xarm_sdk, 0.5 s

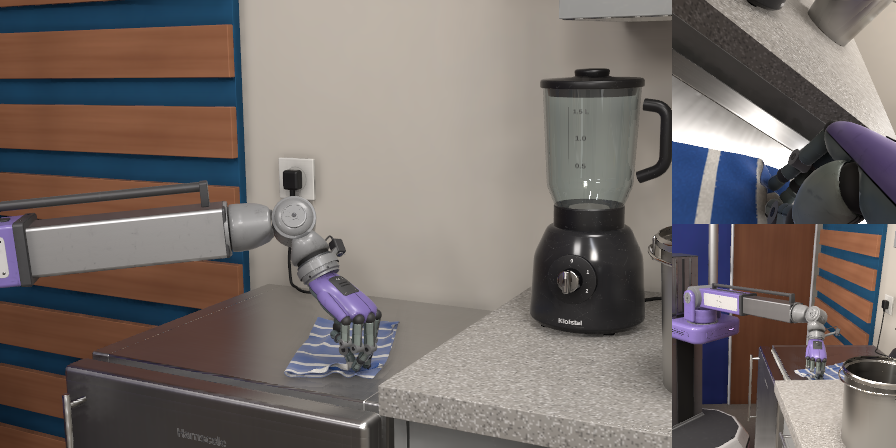R 863 -198 866, -2 2 -100, 58 -81 -3, 3, tips 15 39 122, 24 59 122, 6 54 123, -9 32 79, -18 32 71. Camera 486 -1565 1332, 24 95 -18, 97 -25 -2
arm.set_servo_cartesian([862.8, -198.2, 866.3, -178.2, 0.0, 35.8])
arm.set_gripper_position(27)
arm.move_thumb(14.9, 38.6, 122.4)
arm.move_index(23.7, 59.5, 122.3)
arm.move_middle(6.2, 53.7, 123.0)
arm.move_ring(-9.1, 31.6, 78.5)
arm.move_little(-18.5, 31.9, 70.7)

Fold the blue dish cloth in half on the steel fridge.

arm.set_servo_cartesian([863.5, -199.2, 866.2, -178.2, 0.0, 35.8])
arm.set_gripper_position(0)
arm.move_thumb(14.8, 41.9, 122.5)
arm.move_index(23.8, 51.3, 120.3)
arm.move_middle(6.5, 49.0, 123.1)
arm.move_ring(-9.3, 31.6, 78.4)
arm.move_little(-18.0, 32.0, 71.1)
